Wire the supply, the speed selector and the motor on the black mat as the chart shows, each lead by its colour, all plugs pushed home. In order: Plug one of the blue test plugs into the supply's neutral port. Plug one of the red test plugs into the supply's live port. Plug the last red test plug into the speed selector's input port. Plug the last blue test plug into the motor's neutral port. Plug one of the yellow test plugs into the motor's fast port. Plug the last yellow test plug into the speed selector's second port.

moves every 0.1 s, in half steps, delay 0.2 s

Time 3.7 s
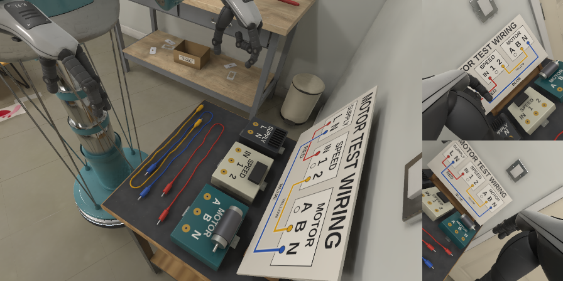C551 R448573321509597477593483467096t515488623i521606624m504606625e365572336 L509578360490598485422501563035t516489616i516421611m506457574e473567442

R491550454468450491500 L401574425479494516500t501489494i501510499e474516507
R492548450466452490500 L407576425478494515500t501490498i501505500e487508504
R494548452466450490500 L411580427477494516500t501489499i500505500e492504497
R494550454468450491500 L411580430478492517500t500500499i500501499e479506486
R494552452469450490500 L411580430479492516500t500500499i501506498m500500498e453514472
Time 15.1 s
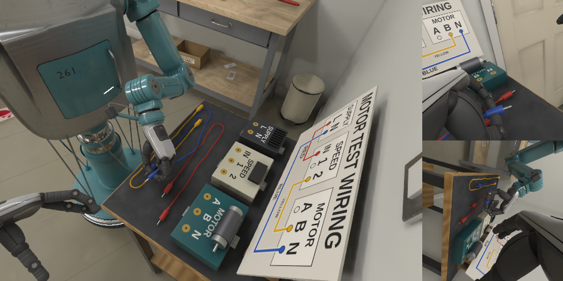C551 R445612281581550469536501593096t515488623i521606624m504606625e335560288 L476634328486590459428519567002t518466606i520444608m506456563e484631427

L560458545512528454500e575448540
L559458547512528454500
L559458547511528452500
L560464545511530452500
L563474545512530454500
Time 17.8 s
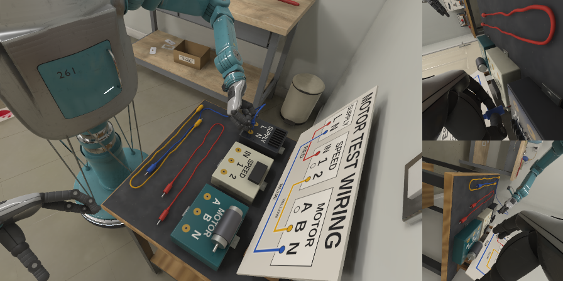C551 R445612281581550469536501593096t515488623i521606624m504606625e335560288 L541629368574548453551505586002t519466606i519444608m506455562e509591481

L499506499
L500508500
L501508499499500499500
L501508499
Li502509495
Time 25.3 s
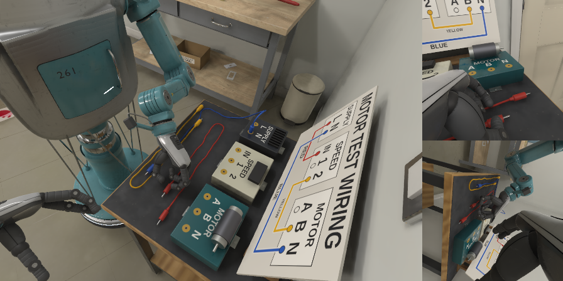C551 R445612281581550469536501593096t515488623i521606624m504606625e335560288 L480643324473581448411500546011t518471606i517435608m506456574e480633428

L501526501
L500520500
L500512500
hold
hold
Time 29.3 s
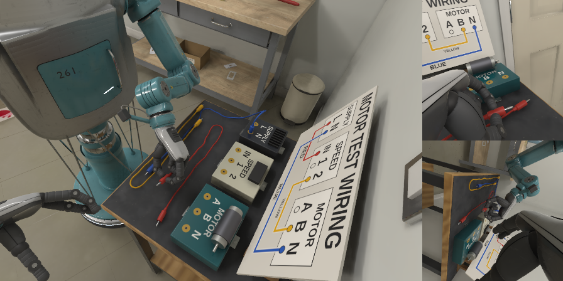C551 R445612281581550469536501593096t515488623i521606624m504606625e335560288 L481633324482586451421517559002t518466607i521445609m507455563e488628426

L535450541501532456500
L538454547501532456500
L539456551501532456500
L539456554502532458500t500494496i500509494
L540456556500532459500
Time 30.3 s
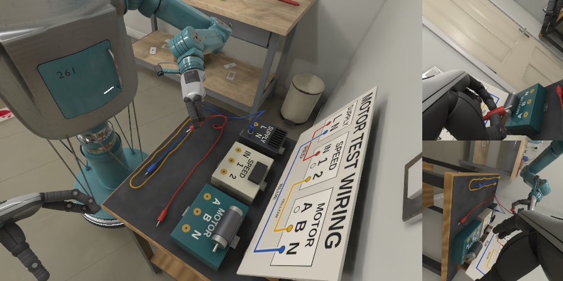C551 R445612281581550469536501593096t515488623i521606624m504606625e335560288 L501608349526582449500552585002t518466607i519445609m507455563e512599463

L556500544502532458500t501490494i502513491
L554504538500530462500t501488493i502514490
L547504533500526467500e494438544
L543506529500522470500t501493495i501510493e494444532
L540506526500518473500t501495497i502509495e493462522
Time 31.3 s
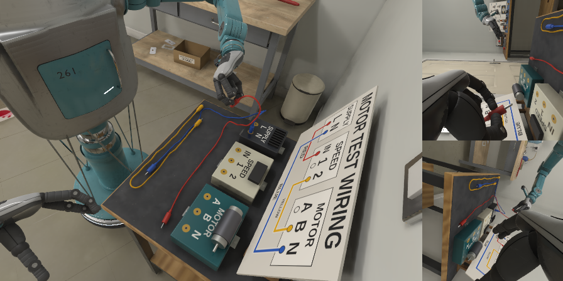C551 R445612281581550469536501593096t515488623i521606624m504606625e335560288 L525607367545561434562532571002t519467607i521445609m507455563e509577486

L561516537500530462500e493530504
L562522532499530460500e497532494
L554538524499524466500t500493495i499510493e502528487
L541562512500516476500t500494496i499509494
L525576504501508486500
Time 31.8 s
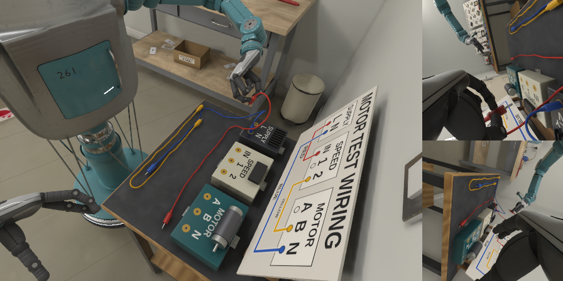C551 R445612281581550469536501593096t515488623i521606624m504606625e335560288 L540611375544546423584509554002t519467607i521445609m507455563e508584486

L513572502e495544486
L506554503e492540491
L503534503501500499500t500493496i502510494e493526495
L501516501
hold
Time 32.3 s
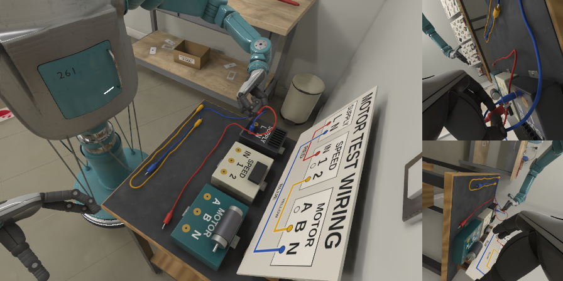C551 R445612281581550469536501593096t515488623i521606624m504606625e335561288 L545628376543543421587501548002t519467607i518445609m507455563e507594482

hold
hold
hold
L501504501489500488500
L503506506483500478500e478532512
L503504506488500484500t500492496i502511494
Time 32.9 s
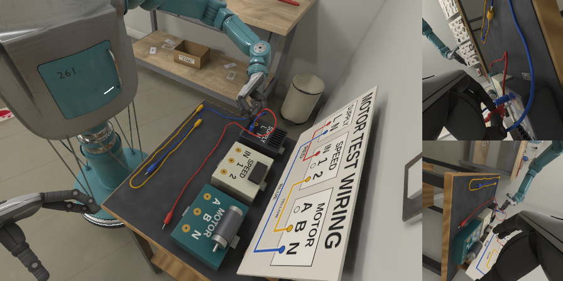C551 R445612281581550469536501593096t515488623i521606624m504606625e335561288 L545629376544541420587500548002t519467607i518445609m507455563e506595483

L500500503495500494500i502510494
hold
hold
L501500499
L500500497
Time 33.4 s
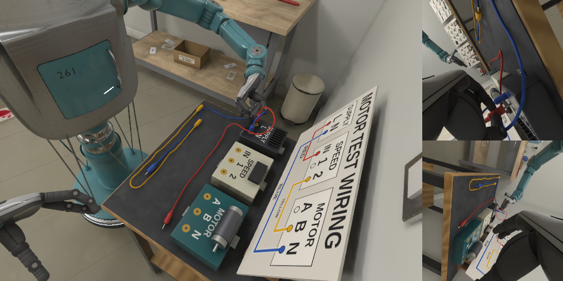C551 R445612281581550469536501593096t515488623i521606624m504606625e335560288 L545629377547531417587496549002t519467607i518445609m507455563e504599484

L499504499e496512496
L499506499e493518495
L500508500e494516497
L500508500e497512497
L499506499e496510496
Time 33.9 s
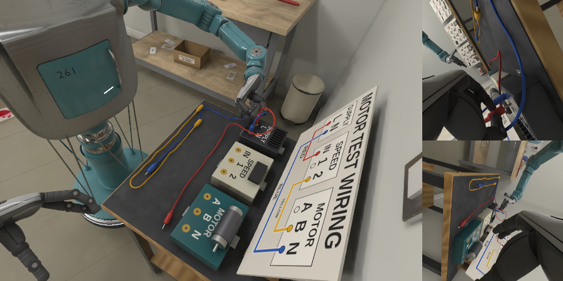C551 R445612281581550469536501593096t515488623i521606624m504606625e335560288 L545630377547531417587496549002t519467607i518445609m507455563e503602483

L499506499e494510497
Le497508497
hold
Li502511493
Lt500490495i502512493
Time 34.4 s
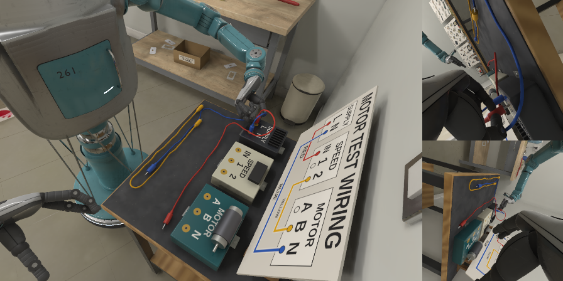C551 R445612281581550469536501593096t515488623i521606624m504606625e335560288 L545631377547531417587496549002t518467607i519445609m507455563e502604483

Lt500491495i501511493
Lt500490494i498512492
Lt501488494i499514491
Lt502487493i502515490
Lt502486492i502517489
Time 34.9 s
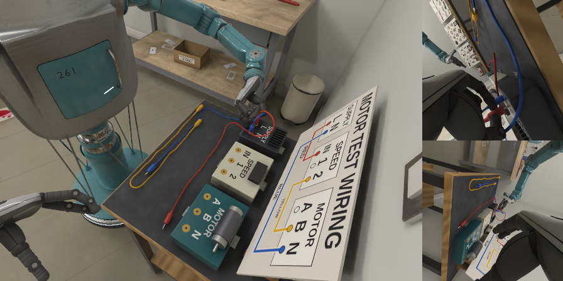C551 R445612281581550469536501593096t515488623i521606624m504606625e335560288 L545631377547531417587496548002t517466607i521445610m507455563e502604483

hold
Li504516490
Lt501490494i503512492m500499499
L500506500t501492495i502510493
L500512500
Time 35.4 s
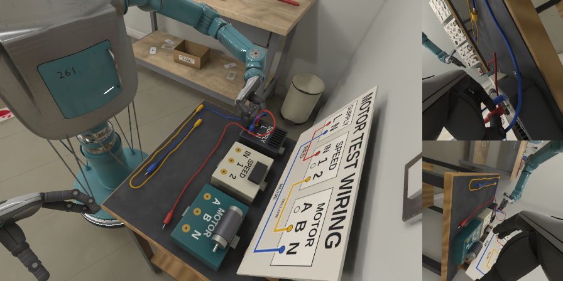C551 R445612281581550469536501593096t515488623i521606624m504606625e335560288 L545631377547531417587496549002t517467607i518445610m507455562e502604483

L500520500t501491495i502511493e492520494
L501526501t502489494i503513492m500501501e489526491
L503526500t502488494i502514491e489524491
L503530500t503487493i499516489e492520491
L503526500t504486492i503517489e495514494
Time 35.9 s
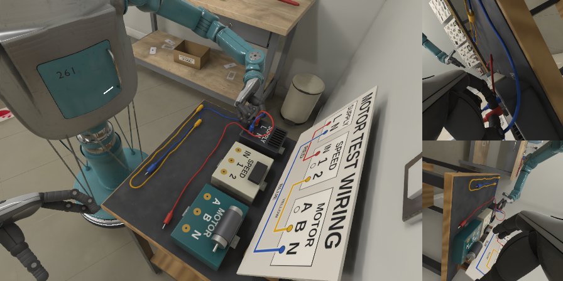C551 R445612281581550469536501593096t515488623i521606624m504606625e335560288 L545634377548530417587496549001t515466607i519445610m507455563e501608481

L503520500t504484491i504518488e496508496
L503510500e497506497
L503496500e499504499
L503494500
hold
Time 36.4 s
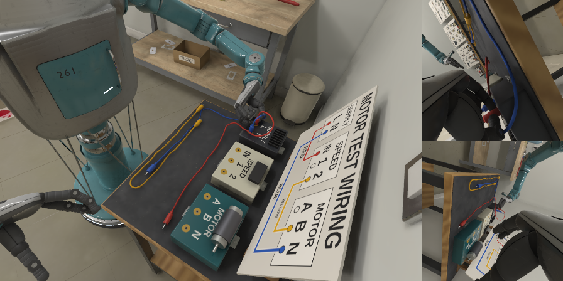C551 R445612281581550469536501593096t515488623i521606624m504606625e335560288 L545635377547531417587496548001t516466607i519445610m507455563e500609481

hold
Lt503484491i504517488
Lt502488494i503512491m500500502
Lt501497498i500500497m500501507
Lt501504499i499490498m500500507
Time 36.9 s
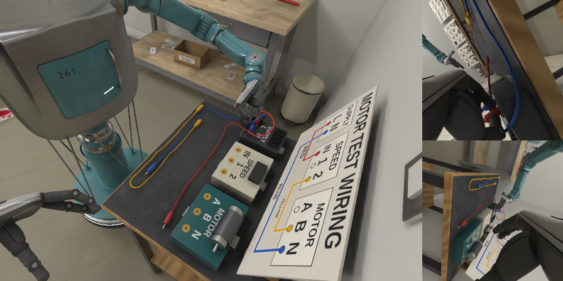C551 R445612281581550469536501593096t515488623i521606624m504606625e335560288 L545635377547531417587496549001t517466607i518445609m507455564e500609481

Lt500505500i499489499m500501505
L499500499t500507501i499489500m500500502
Li500496500m499500505
Lt500502500
Li500501500m500500503
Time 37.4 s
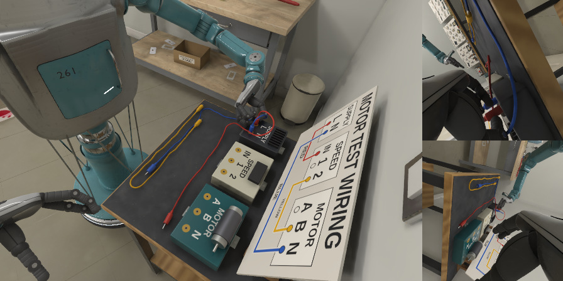C551 R445612281581550469536501593096t515488623i521606624m504606625e335560288 L545635377547531417587496549013t518473607i518433608m506456573e500609481

L497498506
L492496512
L485486525e489492526
L480476535e481490536
L482476533e483486535
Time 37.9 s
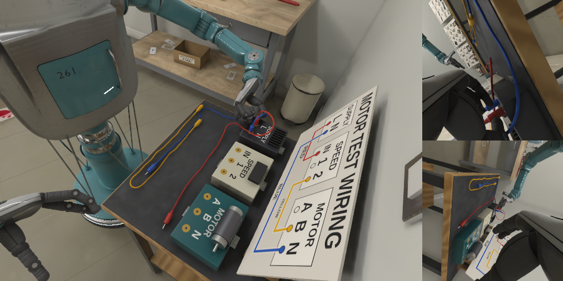C551 R445612281581550469536501593096t515488623i521606624m504606625e335560288 L544633380548531418587496549013t518473606i518434608m506456574e499608484

L485482525
L490490512
hold
L500498500
hold
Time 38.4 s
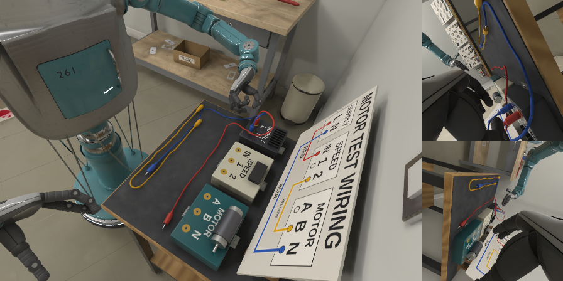C551 R445612281581550469536501593096t515488623i521606624m504606625e335560288 L540629385547531418587496549013t518473606i518434608m506456574e496605490

Lt500502500i500498500
L493498493500496506500t499508501i499492500
L482494484501490516500t498512503i498487502
L467488467499480528500t497513509i498484510
L455482454498472540500t498514514i499486516
L451482453498472542500t501512514i500492513
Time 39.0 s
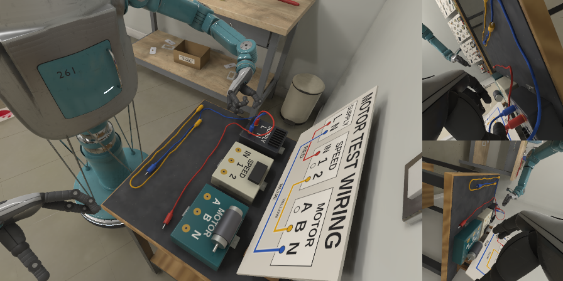C551 R445612281581550469536501593096t515488623i521606624m504606625e335560288 L535627380551538423581509558034t515486613i515418615m506456574e496604491

L455484457498474537500t501507508e529456496
L459488461498476534500t501503503i500498502e534448490
L469490472499482525500t501501501
L478490482498490515500
L478492485498496513500t500501500e510490491
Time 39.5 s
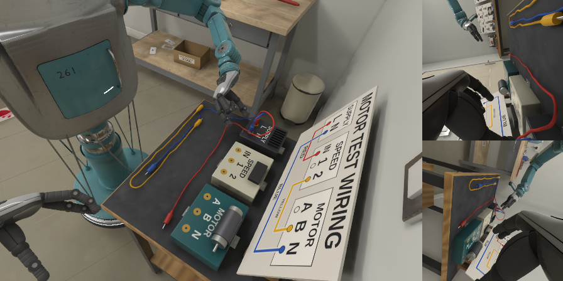C551 R445612281581550469536501593096t515488623i521606624m504606625e335560288 L525624371553553433561531573048t517496624i515410625m506456574e504592489

L479494486499496514500t498501500e495528494
L485494487499492514500e486544494
L489494488499490511500e485546492
L489494488499490511500e486544491
L488496487499492511500
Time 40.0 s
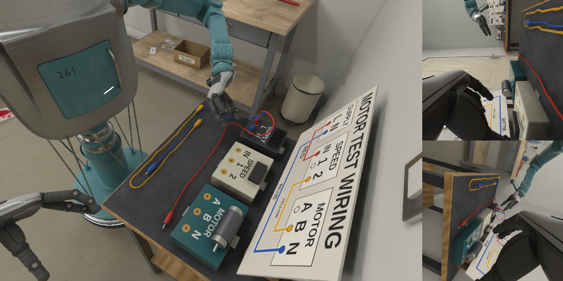C551 R445612281581550469536501593096t515488623i521606624m504606625e335560288 L521623367551558436553538576049t515497624i515410625m506456574e503597487

L482492481499488517500
L463486466499478531500
L450482451499468544500
L446480444499464550500
L447480442498464551500
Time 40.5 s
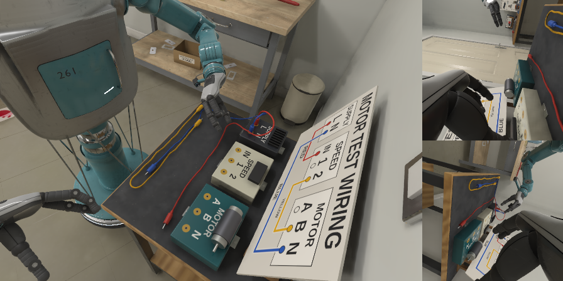C551 R445612281581550469536501593096t515488623i521606624m504606625e335561288 L512620359544571445524549583049t515497624i515410625m506456574e495619476

L449490441498464551500
L453502437498464551500
L459512434498466551500
L462516432496466549500e446518400
L463520433496466549500e471500418
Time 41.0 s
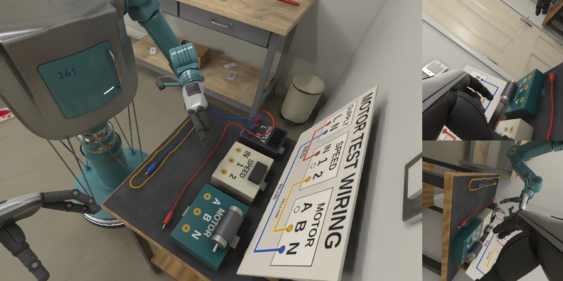C551 R445612281581550469536501593096t515488623i521606624m504606625e335561288 L500620344525585454476551583049t515497624i515410625m506456574e479637443

L465522435499466550500e492488429
L465524435498466551500e500482435
L463522433498464551500e500478438
L463524436498464551500e501476439
L466524436496466549500e503474443
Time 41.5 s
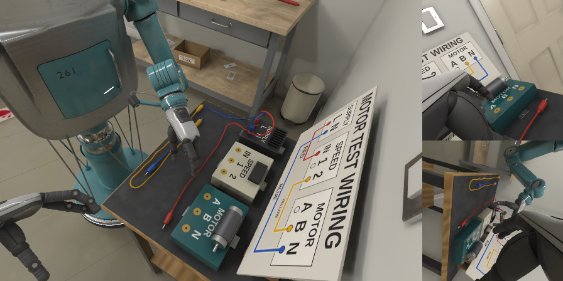C551 R445612281581550469536501593096t515488623i521606624m504606625e335560288 L488627324494590456428527564049t515497624i515410625m506456574e475634423

L466524436496466549500e502472446
L467524441497468547500e501472450
L475530455498476537500e500482467
L486534472499484525500e501490486
L494530487498490513500e506496500
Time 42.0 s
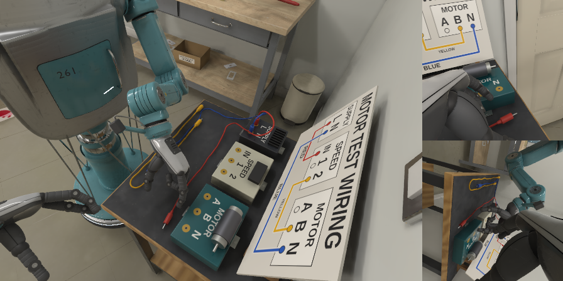C551 R445612281581550469536501593096t515488623i521606624m504606625e335560288 L479633310473583450409496542049t515497624i515410625m506456574e476627410

L497524497e507500507
hold
hold
hold
L500512500
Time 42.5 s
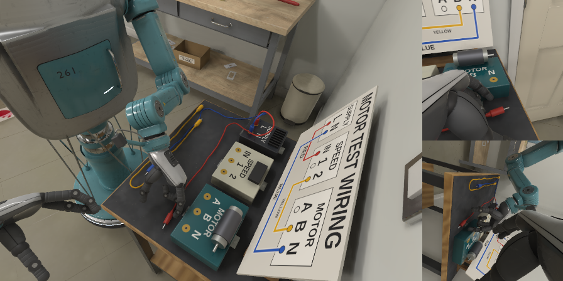C551 R445612281581550469536501593096t515488623i521606624m504606625e335560288 L478638308471581448408491538049t515497624i515410625m506456574e476627410

L500522500
L497526500
L494526500
L489518502
L483506505
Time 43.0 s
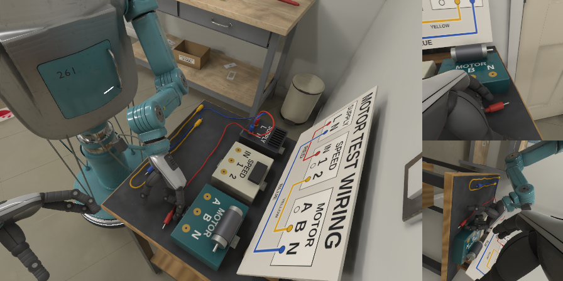C551 R445612281581550469536501593096t515488623i521606624m504606625e335560288 L477644308471581449408491538049t515497624i515410625m506456574e475629411

L478500509
L477498510
L476498509
L477498507
L486490502e509496498
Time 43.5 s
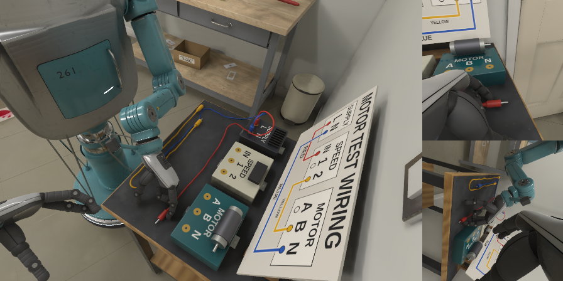C551 R445612281581550469536501593096t515488623i521606624m504606625e335560288 L471644311471581449408491538049t515497624i515410625m506456574e472631413

L496482498e520486492
L503476500e526482493
L501474501e520486492
L501484501
hold
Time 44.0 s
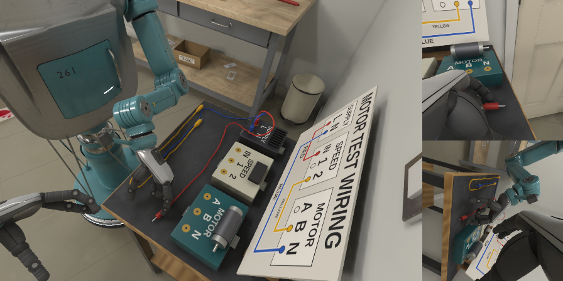C551 R445612281581550469536501593096t515488623i521606624m504606625e335560288 L470639311471581448408492538049t515497624i515410625m506456574e476628411

L500498500
hold
L501500499500502500500t500499499i500503496
L507504496499510499500t501495494i500509487
L515508492499518496500t501489486i501511483
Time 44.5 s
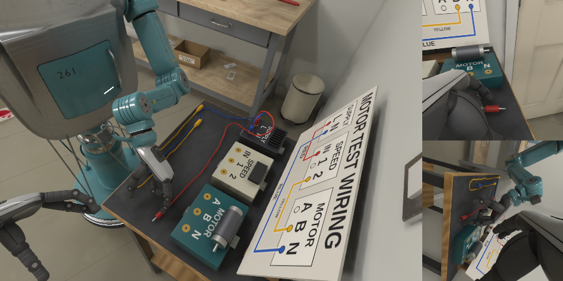C551 R445612281581550469536501593096t515488623i521606624m504606625e335560288 L471638311471581449408491539048t515497624i515411624m506456574e477628411

L523514484496532493500t501489484i501510487
L531518480495540491500t500490488i501510494
L529514484493536493500t501489494i501510499
L520510490496524496500t501491498i501505500
L510506496497512497500t501491499i501505500
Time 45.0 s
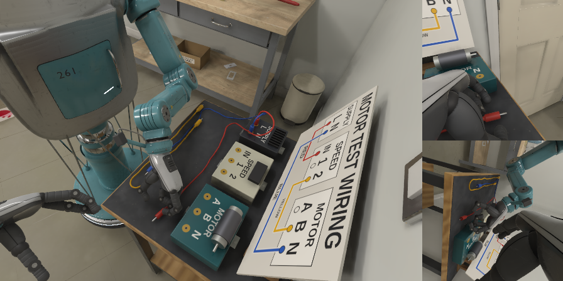C551 R445612281581550469536501593096t515488623i521606624m504606625e335560288 L476642307463581455422499563023t516481607i517429608m506456574e484625414

Lt499501499i500502499
Lt500500499i501506498m500500498
Lt500503500i500502500m499500500
Lt501498501m500500501
Lt501496500m500500501
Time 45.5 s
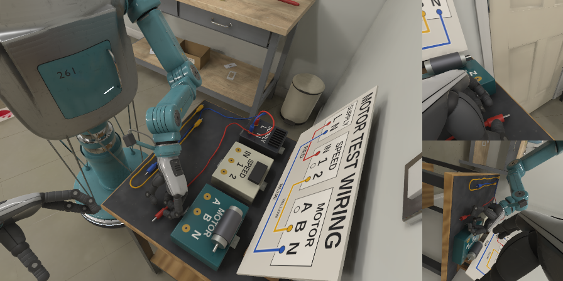C551 R445612281581550469536501593096t515488623i521606624m504606625e335560288 L477643307461581456425500567015t517476606i518435607m506456573e486624415

hold
L500506500t500496498i501505498m500500499
L500516500t500501500i500501500
L499524499t500500501i500499501m500500501
L499530499t500500501m500500501
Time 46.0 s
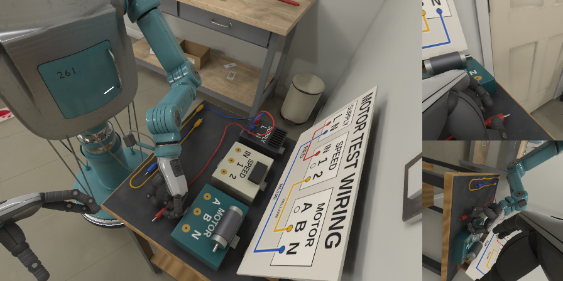C551 R445612281581550469536501593096t515488623i521606624m504606625e335560288 L477644307461581456425500567010t518471605i518437607m506456573e485625415

L501528499i500499500
L500518500
L500510500
hold
hold
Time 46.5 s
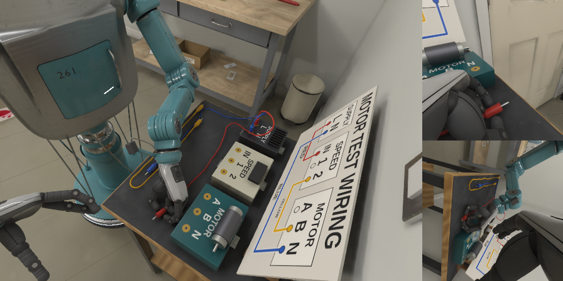C551 R445612281581550469536501593096t515488623i521606624m504606625e335560288 L477649307461581456425501567011t518471606i518435607m506456574e484626416

hold
Lt500496500i500504500
hold
Lt499495500i500505500
Lt499497500i500505500
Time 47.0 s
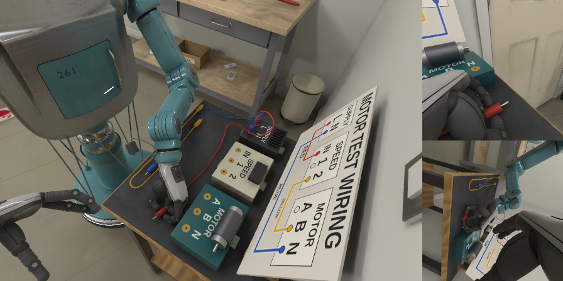C551 R445612281581550469536501593096t515488623i521606624m504606625e335560288 L478649307461581456425501567006t518469606i518438608m506457574e484626416

hold
Lt500498500i501505500
L499504501t500501500i500501500
L499500501t500496497i501505497m500500499
L497496500t501491495i502509494m500500497
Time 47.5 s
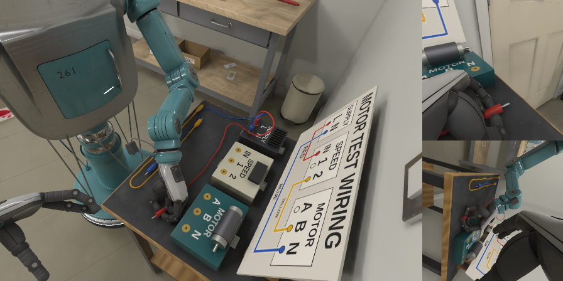C551 R445612281581550469536501593096t515488623i521606624m504606625e335560288 L478649307462581456425501567003t518467607i518442608m506457574e484626416

L497486500t501489494i502511493
L500476500t500494497i501506497m500500497e511488498
L503470500t500495498i501505498m500500497
L504470499500502500500t500496499i501505499m500500497
L501476499m500500497
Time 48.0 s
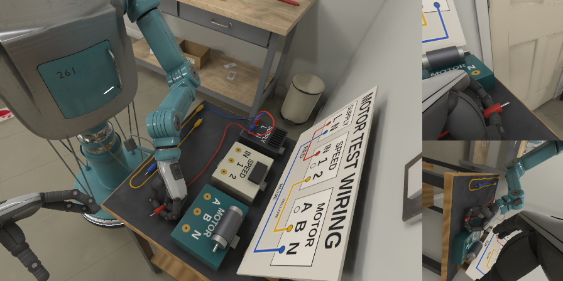C551 R445612281581550469536501593096t515488623i521606624m504606625e335560288 L477644307461581456425500567001t518465605i519443607m506456569e486624415

L500484500m500500497
L499490501i501506497m500500497
hold
L500500500m500499497
hold
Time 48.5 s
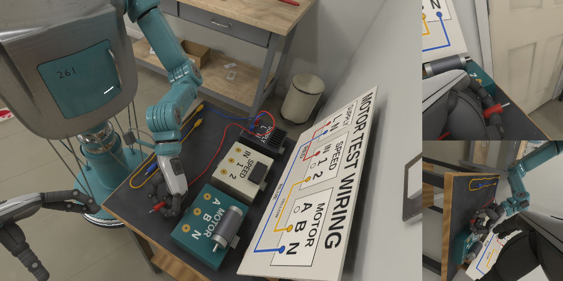C551 R445612281581550469536501593096t515488623i521606624m504606625e335560288 L477641307461581457426500567001t518466606i519443608m507456564e487623415

L500496500501500499500t501495498i501506496
L499484499503502492500
L497468500508506482500
L500446503513510469500i501506497
L502430509516512458500
L510430523519514453500
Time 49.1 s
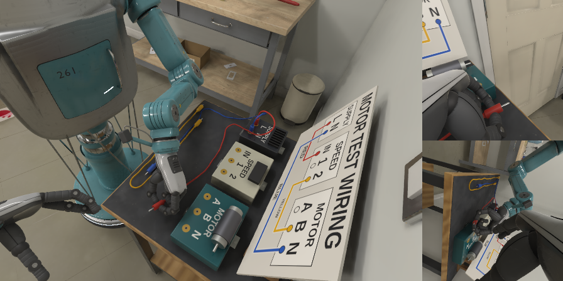C551 R445612281581550469536501593096t515488623i521606624m504606625e335560288 L477636307468586461428504569002t518466606i519443607m507455563e489619411

L518438540521514451500t500494497i501507496
L526444555522514450500t501492496i502509495e544446501
L530446562522514450500t501490495i502510494
L533444562522516450500t501489495i502511494
L533444559522516450500t501488494i502512493
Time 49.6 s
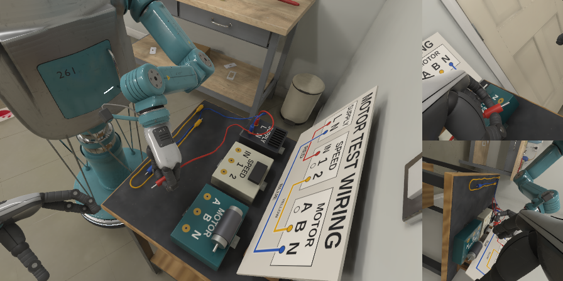C551 R445612281581550469536501593096t515488623i521606624m504606625e335560288 L483619317506598479444521580001t518466606i519443607m507455563e499605408

L537450561522514450500t502487493i503513492
L543460561522514450500
L553478558521514451500t502486494i501514492
L561496552521514451500e537466553
L569510546522514450500t501489495i502511494
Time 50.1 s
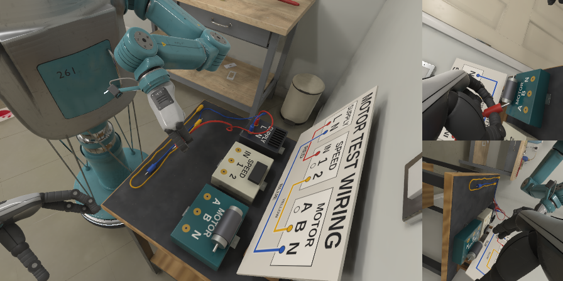C551 R445612281581550469536501593096t515488623i521606624m504606625e335560288 L497606336553585494470526592000t518465605i519444607m507455563e509593415

L573518539522514450500t501489495
L576522536521514451500t501491496i502509495m500499499
L576524536520514454500t501494498i501507497
L575530537520514454500
L568540533517512460500e511498563
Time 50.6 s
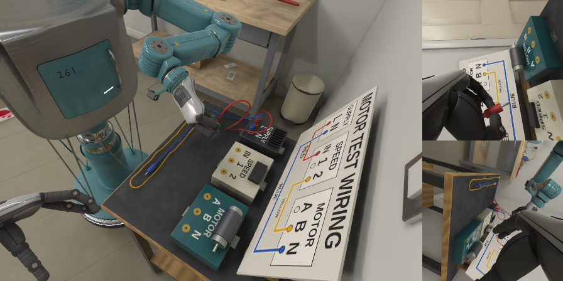C551 R445612281581550469536501593096t515488623i521606624m504606625e335560288 L518609347585553498492516598002t518465606i519444608m507455562e516588432

L554562521511510471500e502512544
L538574509506506483500e495526524
L521572502e491530508
L508556500501500499500e493524501
L503538500e494516500
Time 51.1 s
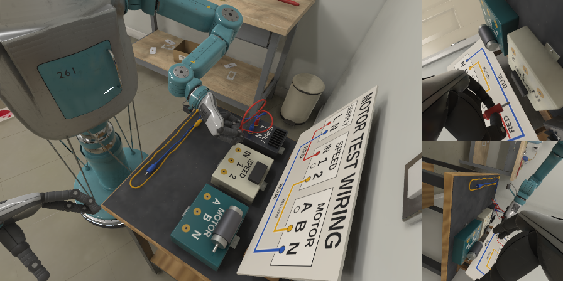C551 R445612281581550469536501593096t515488623i521606624m504606625e335560288 L531624352595532496502507600002t518466606i518444608m507454562e517592442

L503520500e497508500
L500508500
hold
hold
L499502501
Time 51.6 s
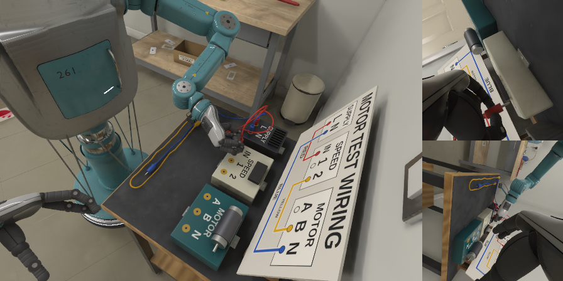C551 R445612281581550469536501593096t515488623i521606624m504606625e335560288 L532629352595532496502506600002t518466606i518444608m507454562e516595442

hold
L499504501
L497506500
L499506499
L501506499
L500506500
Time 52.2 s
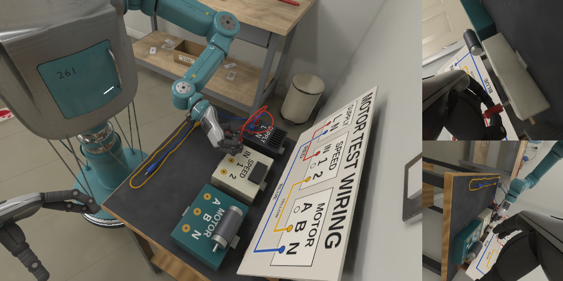C551 R445612281581550469536501593096t515488623i521606624m504606625e335560288 L531631352595532496502506600002t518466606i518444608m507454562e516595442

L500506500
L500504500
hold
hold
L500510500
